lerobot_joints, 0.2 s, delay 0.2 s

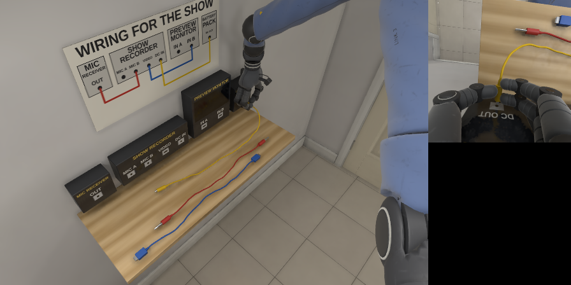R joints -9 124 -38 94 -41 31 36, 445 -918 85, -2 2 -100, 47 88 0, 4, tips 0 -15 159, 15 10 160, -15 12 161. Torso joints 709. Base. Camera 351 42 850, 17 -67 -72, -97 -25 0
{"j1.pos": -8.9, "j2.pos": 123.9, "j3.pos": -38.2, "j4.pos": 93.9, "j5.pos": -40.8, "j6.pos": 31.1, "j7.pos": 36.4, "grip.pos": 2, "thumb_x.pos": 0.0, "thumb_y.pos": -15.2, "thumb_z.pos": 158.8, "index_x.pos": 15.2, "index_y.pos": 10.1, "index_z.pos": 160.0, "middle_x.pos": -15.2, "middle_y.pos": 11.7, "middle_z.pos": 160.5, "t1.pos": 709.1, "forward.pos": 0.0, "left.pos": 0.0, "turn_left.pos": 0.0}

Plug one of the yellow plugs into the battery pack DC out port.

{"j1.pos": -9.2, "j2.pos": 123.8, "j3.pos": -37.8, "j4.pos": 93.6, "j5.pos": -40.9, "j6.pos": 31.3, "j7.pos": 36.4, "grip.pos": 0, "thumb_x.pos": 0.0, "thumb_y.pos": -4.7, "thumb_z.pos": 152.3, "index_x.pos": 15.2, "index_y.pos": 2.7, "index_z.pos": 155.6, "middle_x.pos": -15.2, "middle_y.pos": 2.2, "middle_z.pos": 155.1, "t1.pos": 709.1, "forward.pos": 0.1, "left.pos": 0.1, "turn_left.pos": 0.0}
